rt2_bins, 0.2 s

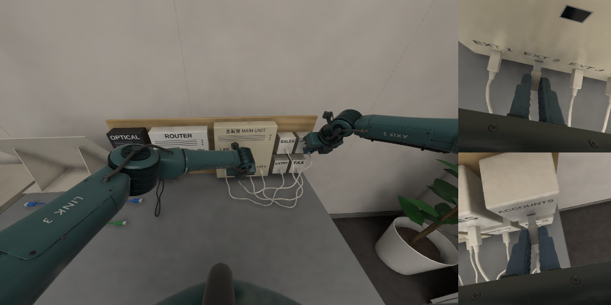R 609 -354 966, 53 0 -85, 1 -100 0, 12. L 606 -69 847, 52 0 -86, 0 -100 0, 12. Base. Camera 117 -4 1336, 80 -4 -60, -5 -100 0

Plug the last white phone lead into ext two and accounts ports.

0 132 128 126 128 128 128 255 131 128 127 128 128 128 255 128 128 128
